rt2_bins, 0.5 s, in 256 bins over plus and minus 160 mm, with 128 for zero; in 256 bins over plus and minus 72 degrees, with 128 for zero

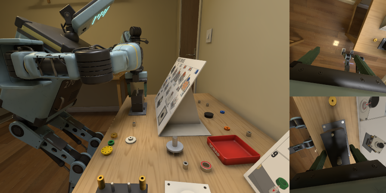R 485 -58 85, 0 0 -100, 100 0 0, 74. L 448 363 248, 0 0 -100, 0 -100 0, 110. Base. Camera 570 -757 297, -6 95 -30, 100 5 -5

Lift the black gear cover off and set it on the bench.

0 128 128 128 128 128 128 169 128 128 128 128 128 128 0 128 128 128
